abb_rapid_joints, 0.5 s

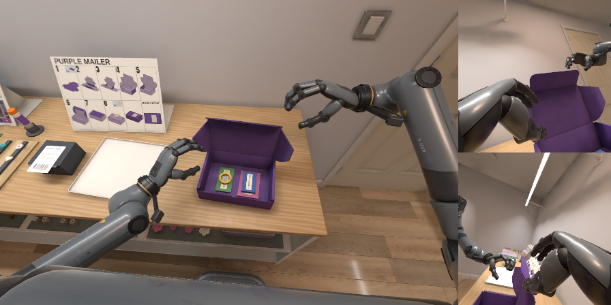R joints 21 46 -2 102 128 -76 -40, 505 -138 1136, -21 75 -63, 30 66 68, 47, tips 16 15 123, 26 78 125, 6 79 124, -15 79 121. L joints -23 54 -27 133 59 15 -5, 446 129 994, 55 -68 -48, -62 5 -78, 47, tips 17 -16 124, 27 -80 125, 6 -79 125, -15 -79 121. Torso joints 733. Base. Camera 123 6 1478, 59 5 -81, 8 -100 0
T_ROB_R: MoveAbsJ [20.7,45.8,-2.0,102.3,127.9,-76.0,-39.6], vmax, fine, tool0;
T_ROB_R: g_MoveTo 46.9;
T_ROB_R: Set_thumb [16.2,15.2,123.4];
T_ROB_R: Set_index [26.4,78.1,124.6];
T_ROB_R: Set_middle [5.6,79.0,124.4];
T_ROB_R: Set_ring [-15.4,78.8,120.8];
T_ROB_L: MoveAbsJ [-23.1,54.0,-27.2,132.6,59.0,14.9,-4.6], vmax, fine, tool0;
T_ROB_L: g_MoveTo 47.4;
T_ROB_L: Set_thumb [17.0,-15.6,123.5];
T_ROB_L: Set_index [26.5,-79.7,124.9];
T_ROB_L: Set_middle [5.6,-79.4,124.9];
T_ROB_L: Set_ring [-15.4,-78.8,121.2];
Set_torso [732.7];
Set_base [0.0,0.0,0.0];

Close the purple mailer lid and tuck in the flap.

T_ROB_R: MoveAbsJ [16.9,47.0,-0.9,96.3,132.8,-76.7,-35.2], vmax, fine, tool0;
T_ROB_R: g_MoveTo 46.8;
T_ROB_R: Set_thumb [16.3,15.0,123.4];
T_ROB_R: Set_index [26.4,77.5,124.3];
T_ROB_R: Set_middle [5.6,79.0,124.0];
T_ROB_R: Set_ring [-15.9,78.8,120.7];
T_ROB_L: MoveAbsJ [-6.5,78.4,-41.2,125.5,54.4,29.0,30.9], vmax, fine, tool0;
T_ROB_L: g_MoveTo 47.7;
T_ROB_L: Set_thumb [17.0,-14.7,123.5];
T_ROB_L: Set_index [26.6,-78.8,124.9];
T_ROB_L: Set_middle [5.6,-79.5,124.7];
T_ROB_L: Set_ring [-15.7,-78.5,121.1];
